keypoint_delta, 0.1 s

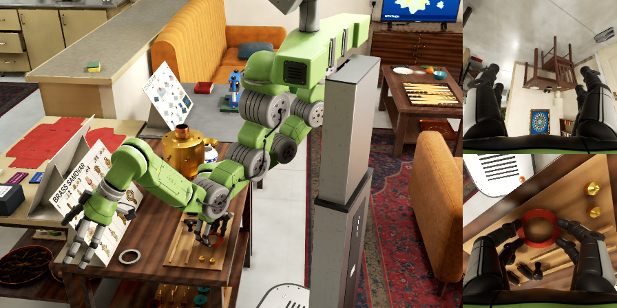R -88 1073 1321, 0 100 0, -61 0 -79, 53, tips 19 -35 146, 18 34 147, -18 35 147, -18 -37 147. L -382 716 867, -61 77 -20, 32 0 -95, 126, tips 18 74 146, 18 -74 147, -18 -74 147, -18 74 147. Base. Camera 1111, -1 49 87, 100 2 0

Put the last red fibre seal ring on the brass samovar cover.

R500492500492499488510499512t499513497i500479495m500479495r500522495 L500500500t500500500i500501500m500500500r500500500 B500500500
